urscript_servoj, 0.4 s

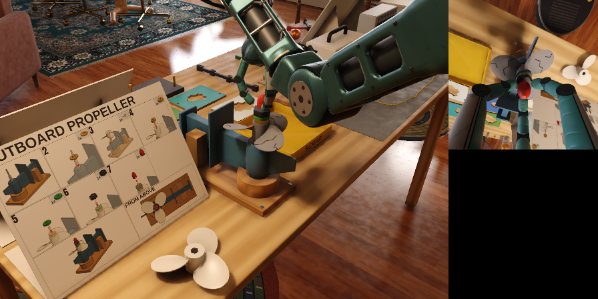R joints 29 41 75 -40 -103 -116, 494 -314 254, 0 0 -100, 31 95 0, 33, tips 0 -23 153, 22 13 153, -22 13 153. Torso joints 798. Base. Camera 125 440 674, 44 -71 -55, -85 -53 0
servoj([0.5146, 0.7198, 1.3141, -0.7034, -1.7983, -2.0245])
rq_move(198)
set_thumb([0.000, -0.023, 0.153])
set_index([0.022, 0.013, 0.153])
set_middle([-0.022, 0.013, 0.153])
set_torso([0.798])
set_base([0.000, 0.000, 0.0000])

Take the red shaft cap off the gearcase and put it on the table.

servoj([0.5143, 0.7206, 1.3108, -0.7035, -1.7960, -2.0222])
rq_move(245)
set_thumb([0.000, -0.018, 0.152])
set_index([0.018, 0.010, 0.153])
set_middle([-0.011, 0.006, 0.153])
set_base([0.000, 0.000, 0.0001])
